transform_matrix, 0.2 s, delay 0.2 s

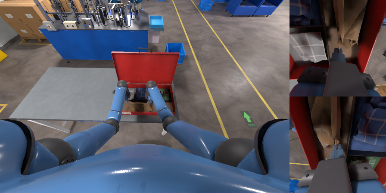R 541 -50 871, -8 0 -100, 98 19 -8, 2. L 545 169 874, -8 0 -100, -97 24 7, 2. Base. Head 0 58. Camera 99 0 1671, 53 0 -85, 0 -100 0
right matrix: -0.188 0.979 -0.082 0.541 0.982 0.189 0.004 -0.050 0.019 -0.080 -0.997 0.871; gripper: 0.002
left matrix: -0.239 -0.968 -0.076 0.545 -0.971 0.240 -0.002 0.169 0.021 0.073 -0.997 0.874; gripper: 0.002
base: 0.000 0.000 0.000
head: -0.001 1.013

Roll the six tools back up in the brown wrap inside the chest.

right matrix: -0.145 0.988 -0.060 0.546 0.989 0.145 -0.001 -0.049 0.008 -0.059 -0.998 0.862; gripper: 0.001
left matrix: -0.207 -0.977 -0.051 0.551 -0.978 0.207 -0.005 0.170 0.015 0.049 -0.999 0.865; gripper: 0.000
